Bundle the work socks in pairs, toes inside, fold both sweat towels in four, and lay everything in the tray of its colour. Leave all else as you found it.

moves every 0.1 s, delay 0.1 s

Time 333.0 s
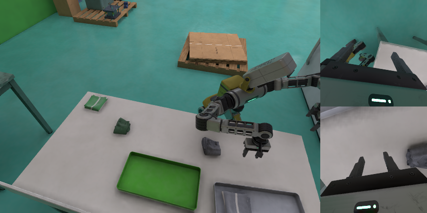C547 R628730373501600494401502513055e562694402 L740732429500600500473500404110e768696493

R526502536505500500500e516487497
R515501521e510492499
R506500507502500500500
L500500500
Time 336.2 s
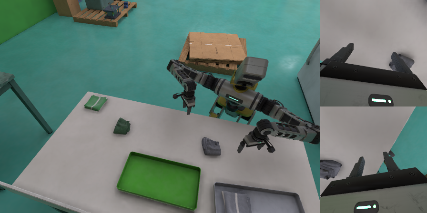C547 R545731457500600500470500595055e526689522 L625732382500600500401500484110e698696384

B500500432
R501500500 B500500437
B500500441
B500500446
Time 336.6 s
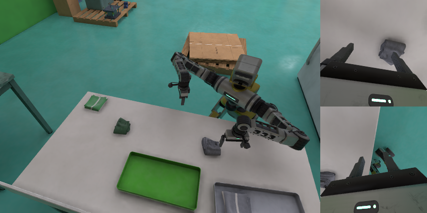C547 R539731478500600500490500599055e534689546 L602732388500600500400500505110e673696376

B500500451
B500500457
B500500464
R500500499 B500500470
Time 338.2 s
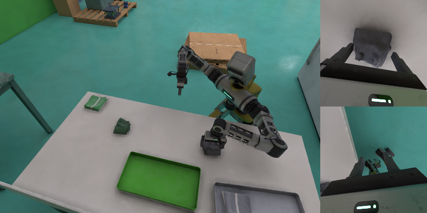C547 R538731501500600500511500599055e548689570 L581750396500600500401500510110e647703370

L500511500
L500503501500500500460
L499503501500500500490
L500503502500500500490
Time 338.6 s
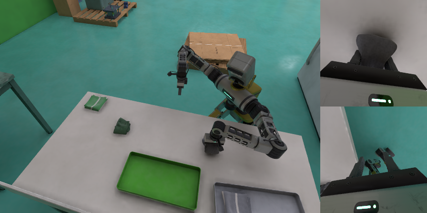C547 R538731501500600500511500599055e548689571 L581754396500600500400500509052e648706369

L500503502500500501490
L500502502500501500490
L500502501500501500490
L500502502500500500490
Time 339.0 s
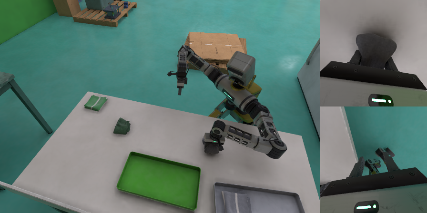C547 R538731501500600500511500599055e548689571 L581754396500600500400500510052e648706369

L501502501500500499490
L501502501501500499490
L501502500501500500490
L500502500500500500490
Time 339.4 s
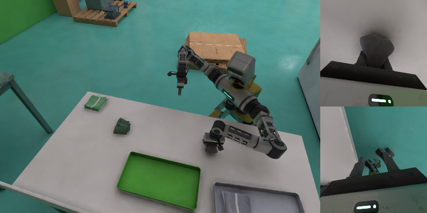C547 R538731501500600500511500599055e548689571 L581754397500600500400500509034e648706369

L500502500500500499490e499496501
L500502500500500499490
L500502500500501500490
L500502500500501500490
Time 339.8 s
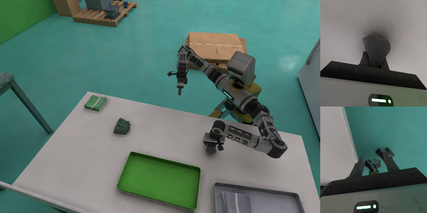C547 R538731501500600500511500599055e548689571 L581754397500600500400500509020e648705369

L500503500500500500490
L501503500500500499490
L501502500500500499490
L500502500500500499491
hold
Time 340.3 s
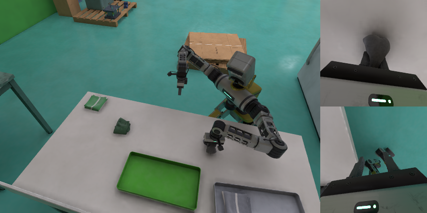C547 R538731501500600500511500599055e548689571 L581754397500600500400500509019e648705369

hold
L501489500
L501474500
L502460498
L506455492
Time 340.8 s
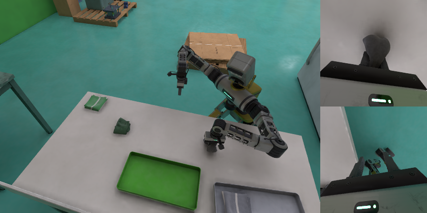C547 R538731501500600500511500599055e548689571 L581749397500600500400500509019e648703370

L516463480499501500500
L525475468
L530487461499500500500e535506495
L533496458498500500500e536509496
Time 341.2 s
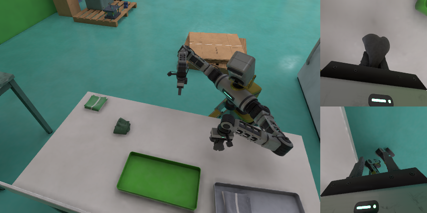C547 R538731501500600500511500599055e548689571 L588733388500600499400500510019e654700370

L534500457
L534501457498501500500
L533501457
L533501457498500500500
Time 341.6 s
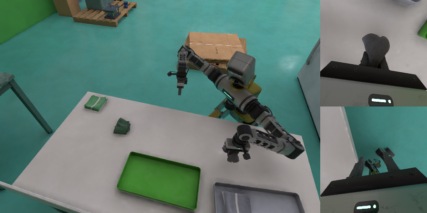C547 R538731501500600500511500599055e548689571 L603732370499600497401499510019e670706369

L533501457498500499500
L534501458498501499500e523505505
L534500458498501500500e523503506
L533500457497500501500e518503505
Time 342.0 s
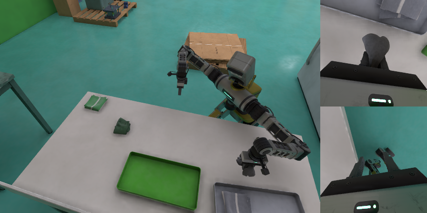C547 R538731501500600500511500599055e548689571 L618733351500600495401500511019e681710370

L533501457e513502504
L533500457498500499500e509503503
L533500457498501499500e505502502
L533501457497501500500
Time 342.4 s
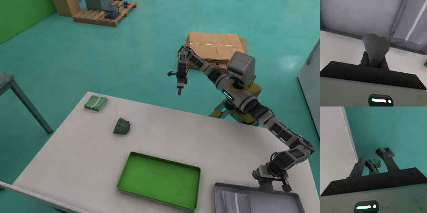C547 R538731501500600500511500599055e548689571 L633733333499600493401500511019e687712372

L531507457
L527515458498500500500
L518526466
L509534475498500499500
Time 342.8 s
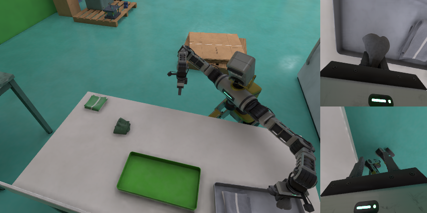C547 R538731501500600500511500599055e548689571 L647736315498600491401499512019e687712372

L503533484
L500525491499500500531
L499512496
L499503498499500500540
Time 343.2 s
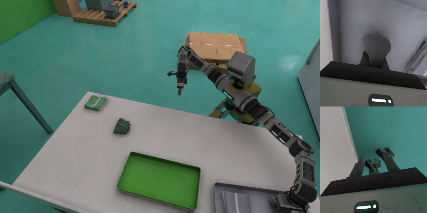C547 R538731501500600500511500599055e548689571 L650750307499599490401500512036e687715372

L499499499500500500540
L499498500500500500524
hold
hold
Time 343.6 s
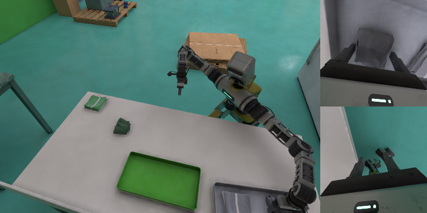C547 R538731501500600500511500599055e549689571 L649750307499599490401500512100e687715371

hold
hold
L500482502
L498463506
L490456516
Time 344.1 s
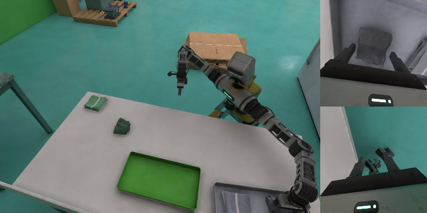C547 R538731501500600500511500599055e548689570 L649745307499599489401500512100e686714371

L482460527500501500500
L474474538501503500500
L468488545502505499503
L466497548503505499500e501497501
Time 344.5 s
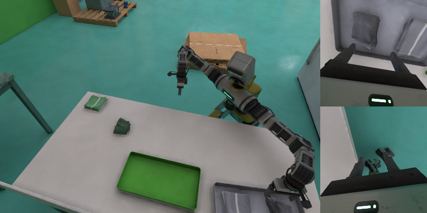C547 R538731501500600500511500599055e548689570 L640730321499599490401500515100e685710371

L465501548503504500504
L465502548502504500500
L464503549502504500500
L464502549503504500500
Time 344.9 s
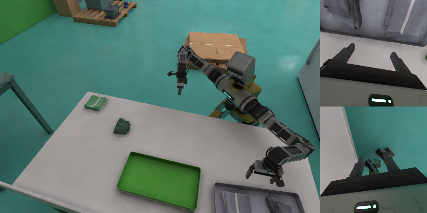C547 R538731501500600500511500599055e548689570 L625730341499600492402501521104e684709371

L464502549503504500500e484483499
L464502549503504500500e482480500
L464502549502504500503e478479501
L464503548502504500500e473479502
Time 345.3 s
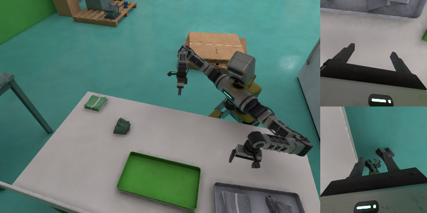C547 R538731501500600500511500599055e548689570 L609731362499600495404501527104e678702371

L464502549503504500500e470479503
L465502549503504500500e467479505
L465502549502504500500e464479508
L464502548502504500500e461480510
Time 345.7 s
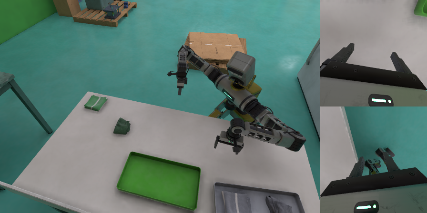C547 R538731501500600500511500599055e548689570 L593731383500600497406501533107e665692372

L464502547503504500503e460482512
L469503542503503500500e464486513
L475502534502502501500
L485501520501502501500
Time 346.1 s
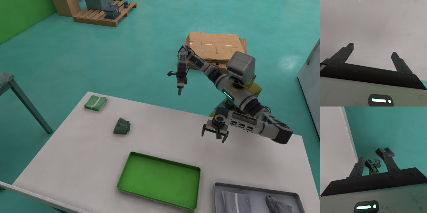C547 R538731501500600500511500599055e548689570 L579732402501600499407501538110e648684377

L495501507501501500500
hold
hold
hold
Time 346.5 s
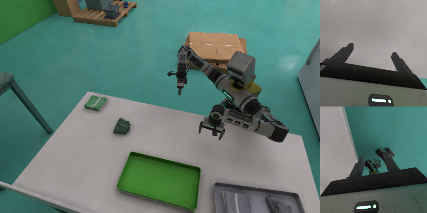C547 R538731501500600500511500599055e548689570 L577732405500600500408500539110e644683379

hold
B500500497
B500500488
B500500477
R500500501 B500500465
L499500501 B500500454
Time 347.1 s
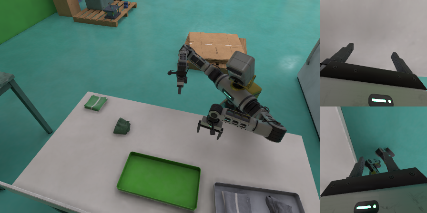C547 R538731504500600500515500599055e551689574 L573732407500600500409500542110e639683379

B500500444
B500500436
R500500501 B500500431
B500500427
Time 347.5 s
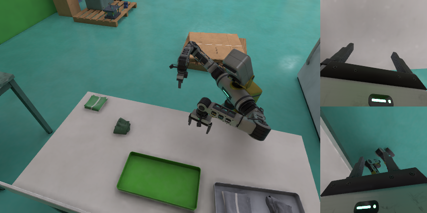C547 R541731522500600500531500595055e565689588 L560732421500600500417500556110e620683382

B500500424
B500500424
B500500426
B500500430
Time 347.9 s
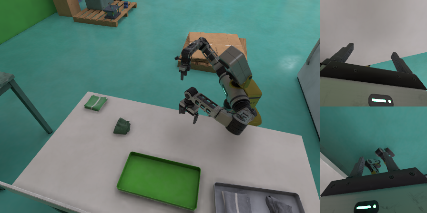C547 R550731546500600500552500586055e589689604 L545732442500600500432500574110e595683391

B500500435
B500500443
B500500453
R500500499 B500500463
